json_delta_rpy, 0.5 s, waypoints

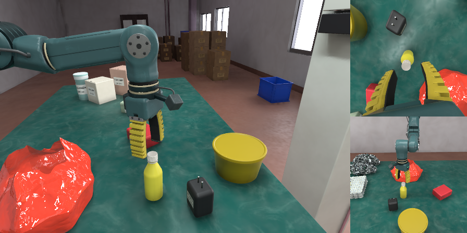R 297 -89 156, 0 0 -100, -56 -83 1, 60. Camera 290 -516 426, 15 90 -42, 98 -18 -3

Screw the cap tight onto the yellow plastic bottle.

{"arm": {"position": {"x": 1.5, "y": -1.1, "z": 72.5}, "rotation": {"roll": 0.0, "pitch": -0.1, "yaw": 0.0}, "grip": 1.00}}
